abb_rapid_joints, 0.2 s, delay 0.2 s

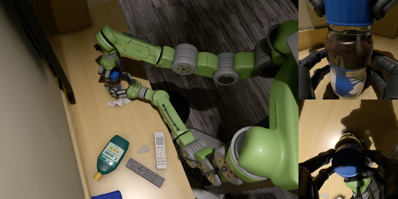R joints -16 46 37 23 131 133 -109, 656 -30 163, 1 0 -100, -23 -97 0, 47, tips 19 -31 146, 18 32 146, -18 33 146, -18 -32 146. L joints -36 1 18 70 95 44 -24, 650 -30 69, 98 2 -18, 2 -100 0, 71, tips 18 44 146, 18 -43 146, -18 -41 146, -18 42 146. Torso joints 634. Camera 313 449 1151, 12 -40 -91, -90 -43 7
T_ROB_R: MoveAbsJ [-16.3,46.0,36.8,22.9,130.8,133.0,-109.4], vmax, fine, tool0;
T_ROB_R: g_MoveTo 47.1;
T_ROB_R: Set_thumb [19.0,-31.0,146.2];
T_ROB_R: Set_index [18.4,32.1,146.0];
T_ROB_R: Set_middle [-18.4,32.9,146.0];
T_ROB_R: Set_ring [-18.4,-31.8,145.9];
T_ROB_L: MoveAbsJ [-35.8,1.1,17.9,70.5,95.0,44.0,-24.0], vmax, fine, tool0;
T_ROB_L: g_MoveTo 71.2;
T_ROB_L: Set_thumb [18.3,44.1,146.3];
T_ROB_L: Set_index [18.4,-43.1,146.5];
T_ROB_L: Set_middle [-18.4,-41.4,146.2];
T_ROB_L: Set_ring [-18.4,42.5,146.2];
Set_torso [634.4];

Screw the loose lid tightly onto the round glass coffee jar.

T_ROB_R: MoveAbsJ [-16.2,47.6,28.9,31.8,127.3,138.2,-62.9], vmax, fine, tool0;
T_ROB_R: g_MoveTo 32.6;
T_ROB_R: Set_thumb [18.5,-5.7,137.8];
T_ROB_R: Set_index [19.4,-2.9,133.0];
T_ROB_R: Set_middle [-17.4,-3.3,133.0];
T_ROB_R: Set_ring [-16.4,3.3,132.9];
T_ROB_L: MoveAbsJ [-35.9,1.2,17.7,70.5,94.6,44.1,-23.7], vmax, fine, tool0;
T_ROB_L: g_MoveTo 56.5;
T_ROB_L: Set_thumb [18.4,18.3,142.3];
T_ROB_L: Set_index [18.4,-4.5,136.6];
T_ROB_L: Set_middle [-18.4,-3.7,136.4];
T_ROB_L: Set_ring [-18.4,4.2,136.4];
